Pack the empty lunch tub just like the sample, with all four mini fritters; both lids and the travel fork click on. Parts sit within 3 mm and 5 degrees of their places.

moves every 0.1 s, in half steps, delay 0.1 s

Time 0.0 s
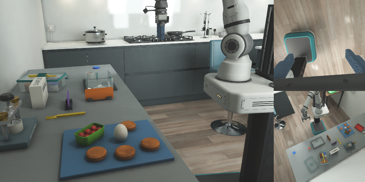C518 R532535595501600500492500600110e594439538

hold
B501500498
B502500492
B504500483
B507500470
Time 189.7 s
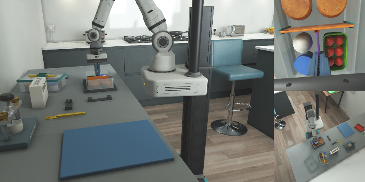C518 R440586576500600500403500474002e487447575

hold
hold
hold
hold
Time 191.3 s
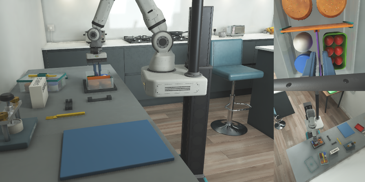C518 R440584576500600500403500474013e488446575

R502448500500500500518
R500444500
R500444500500500500515
R500450502
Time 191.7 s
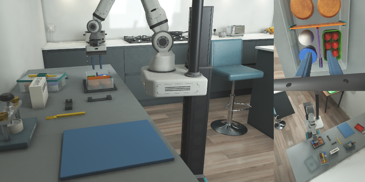C518 R440573576500600500403500474035e497442574

R500458502500500500505
R500468500
R500478500
R500488500
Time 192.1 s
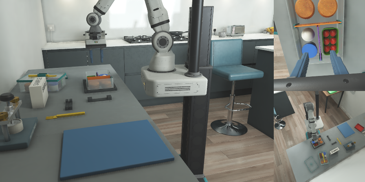C518 R440565576500600500403500474045e505440574

hold
hold
hold
R488498503500502500503
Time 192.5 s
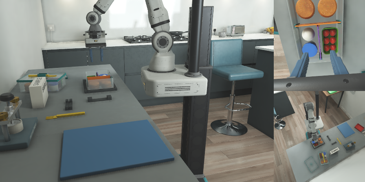C518 R440564576500600500403500474045e506439574

R472494504500504500508
R455490508500508500500
R443486509500510500508
R427480513500512500500
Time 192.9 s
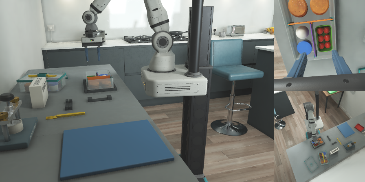C518 R434563578500600500402500478057e503440574

R413478514500514500508
R407476515500516500500
R407476515500516500508
R407476515500514500500
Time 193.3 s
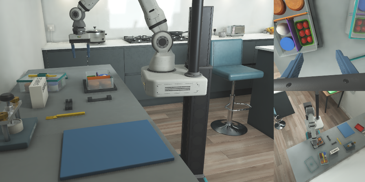C518 R416558580500600500401501488073e492444575

R407476515500514502507
R407476515500516502500
R407476515500516500508
R407478515500516500500
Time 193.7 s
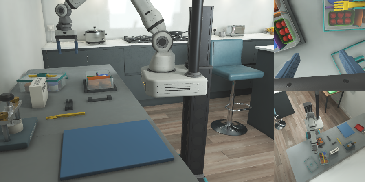C518 R397553584500600500400500499088e480450577

R407480515500514502505
R421482512500512502500
R435484511500510500503
R451488509500510500500
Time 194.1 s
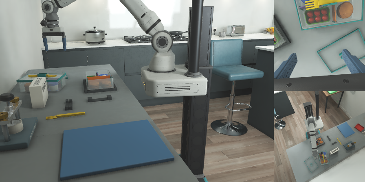C518 R379549586501600500400501509100e468459579

R464492506
R482494502
hold
hold
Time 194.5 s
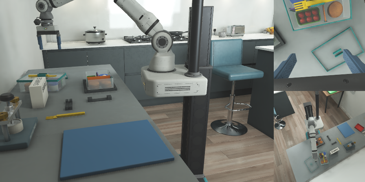C518 R372547588501600500401501512100e462465579

hold
R497502505500506500497
R494506512500512500493
R490512519500518500500
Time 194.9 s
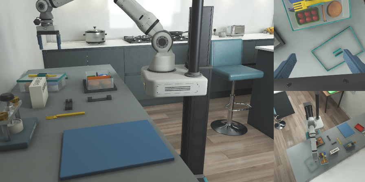C518 R372548588501600500401501515100e462465579

R488516521500524500500
R485520526500530500493
R481524533500534502500
R479524536500536502493
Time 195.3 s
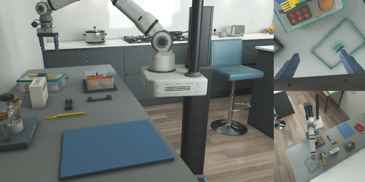C518 R369551593501600500406501533086e459468582

R479526536500538500500
R479524536500538500493
R479526536500536500500
R479524536500536500493
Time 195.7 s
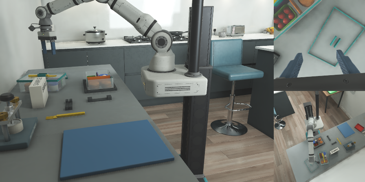C518 R365557600501600500418500557072e454474585

R479526536500538502500
R478532536500538502493
R476538536500536500500
R478546530500536500493
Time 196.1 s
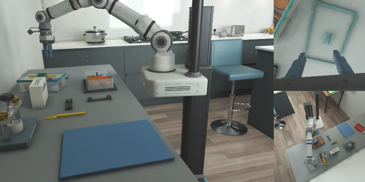C518 R360563608500600500436500577058e450481589

R481554523500534500500
R485556514500530502493
R488558509500524502500
R493550506500518500496
